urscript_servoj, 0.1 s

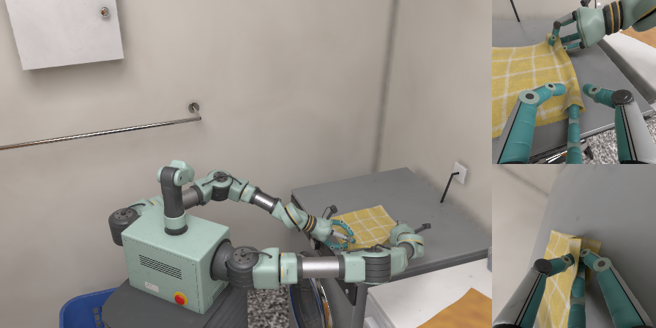R joints 98 67 -123 64 -9 31 -94, 662 -528 874, 84 34 -44, -40 -17 -90, 0, tips 0 -4 146, 10 0 149, 5 8 145. L joints 93 -19 -108 70 44 -30 -157, 514 -389 891, 41 -79 -45, -63 -61 48, 32, tips 0 24 147, 21 -12 147, -21 -12 147. Torso joints 242. Camera -933 -770 2064, 76 42 -50, 47 -88 -2
servoj([1.7151, 1.1774, -2.1431, 1.1216, -0.1562, 0.5389, -1.6462]) # right
rq_move(255) # right
set_thumb([0.000, -0.004, 0.146]) # right
set_index([0.010, 0.000, 0.149]) # right
set_middle([0.005, 0.008, 0.145]) # right
servoj([1.6262, -0.3399, -1.8808, 1.2297, 0.7758, -0.5204, -2.7489]) # left
rq_move(198) # left
set_thumb([0.000, 0.024, 0.147]) # left
set_index([0.021, -0.012, 0.147]) # left
set_middle([-0.021, -0.012, 0.147]) # left
set_torso([0.242])

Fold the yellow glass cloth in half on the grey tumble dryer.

servoj([1.7064, 1.1766, -2.1373, 1.1190, -0.1511, 0.5394, -1.6532]) # right
rq_move(178) # right
set_thumb([0.000, 0.021, 0.129]) # right
set_index([-0.028, -0.016, 0.117]) # right
set_middle([0.029, -0.017, 0.118]) # right
servoj([1.6382, -0.3779, -1.9174, 1.1573, 0.7966, -0.4632, -2.7643]) # left
set_middle([-0.020, -0.012, 0.147]) # left
set_torso([0.244])
